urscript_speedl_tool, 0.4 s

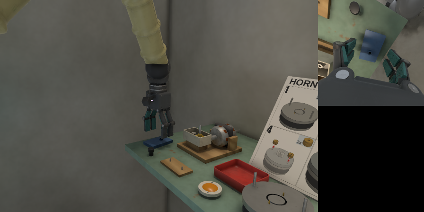R -2 316 842, 0 100 -1, -64 1 77, 84. Camera 367, 0 26 97, 100 0 0

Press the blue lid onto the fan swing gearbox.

speedl(in_tool([0.001, 0.000, 0.012, -0.01, -0.01, -0.01]), a=5)
rq_move(64)
